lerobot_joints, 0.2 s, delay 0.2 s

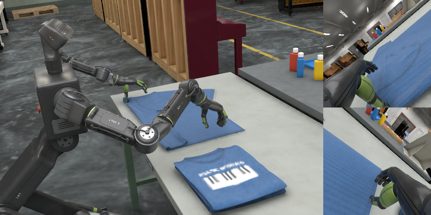R joints 60 36 -44 86 42 -81 32, 617 -239 858, 1 1 -100, 100 0 1, 40, tips 15 19 124, 21 74 125, 4 75 125, -12 75 122, -28 77 109. L joints 41 93 -62 131 18 -35 75, 438 339 836, 37 -3 -93, -93 9 -37, 96, tips 14 15 121, 21 -97 125, 4 -97 125, -12 -98 121, -27 -95 107. Torso joints 307. Base. Camera -42 -1673 1611, 27 88 -39, 94 -33 -9
{"right_j1.pos": 60.2, "right_j2.pos": 36.4, "right_j3.pos": -44.0, "right_j4.pos": 86.5, "right_j5.pos": 42.3, "right_j6.pos": -81.2, "right_j7.pos": 32.0, "right_grip.pos": 42, "right_thumb_x.pos": 15.2, "right_thumb_y.pos": 19.1, "right_thumb_z.pos": 124.3, "right_index_x.pos": 20.9, "right_index_y.pos": 74.1, "right_index_z.pos": 125.3, "right_middle_x.pos": 4.2, "right_middle_y.pos": 74.5, "right_middle_z.pos": 125.4, "right_ring_x.pos": -12.4, "right_ring_y.pos": 75.2, "right_ring_z.pos": 122.1, "right_little_x.pos": -27.7, "right_little_y.pos": 77.2, "right_little_z.pos": 109.0, "left_j1.pos": 41.2, "left_j2.pos": 93.1, "left_j3.pos": -62.4, "left_j4.pos": 131.4, "left_j5.pos": 17.8, "left_j6.pos": -35.1, "left_j7.pos": 74.8, "left_grip.pos": 100, "left_thumb_x.pos": 14.1, "left_thumb_y.pos": 14.7, "left_thumb_z.pos": 121.3, "left_index_x.pos": 20.9, "left_index_y.pos": -97.1, "left_index_z.pos": 125.3, "left_middle_x.pos": 4.4, "left_middle_y.pos": -96.7, "left_middle_z.pos": 125.3, "left_ring_x.pos": -12.4, "left_ring_y.pos": -97.9, "left_ring_z.pos": 121.4, "left_little_x.pos": -27.3, "left_little_y.pos": -95.0, "left_little_z.pos": 106.9, "t1.pos": 306.6, "forward.pos": 0.0, "left.pos": 0.0, "turn_left.pos": 0.0}

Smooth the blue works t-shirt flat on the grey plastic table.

{"right_j1.pos": 60.1, "right_j2.pos": 36.4, "right_j3.pos": -44.0, "right_j4.pos": 86.8, "right_j5.pos": 42.3, "right_j6.pos": -81.5, "right_j7.pos": 32.3, "right_grip.pos": 42, "right_thumb_x.pos": 15.7, "right_thumb_y.pos": 18.4, "right_thumb_z.pos": 124.1, "right_index_x.pos": 20.9, "right_index_y.pos": 74.0, "right_index_z.pos": 125.2, "right_middle_x.pos": 4.3, "right_middle_y.pos": 74.8, "right_middle_z.pos": 125.5, "right_ring_x.pos": -12.9, "right_ring_y.pos": 75.9, "right_ring_z.pos": 122.6, "right_little_x.pos": -27.6, "right_little_y.pos": 77.3, "right_little_z.pos": 109.0, "left_j1.pos": 42.1, "left_j2.pos": 93.6, "left_j3.pos": -60.8, "left_j4.pos": 131.8, "left_j5.pos": 20.6, "left_j6.pos": -35.4, "left_j7.pos": 73.2, "left_grip.pos": 63, "left_thumb_x.pos": 14.6, "left_thumb_y.pos": -8.9, "left_thumb_z.pos": 124.1, "left_index_x.pos": 20.9, "left_index_y.pos": -82.4, "left_index_z.pos": 125.4, "left_middle_x.pos": 4.4, "left_middle_y.pos": -82.3, "left_middle_z.pos": 125.4, "left_ring_x.pos": -12.4, "left_ring_y.pos": -83.3, "left_ring_z.pos": 121.5, "left_little_x.pos": -27.3, "left_little_y.pos": -82.0, "left_little_z.pos": 108.9, "t1.pos": 306.5, "forward.pos": 0.0, "left.pos": -0.1, "turn_left.pos": 0.0}
